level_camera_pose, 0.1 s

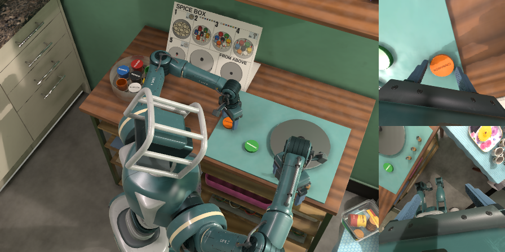R 248 1216 634, 0 100 0, 43 0 -90, 110. L 108 1519 1105, 0 100 0, -50 0 87, 67. Base. Camera 2348, -3 81 58, 100 4 0
R562804408500600500543500410110 L527880526500600500450500587067 B500500500

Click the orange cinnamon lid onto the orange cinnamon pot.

L527881527500600500450500587077
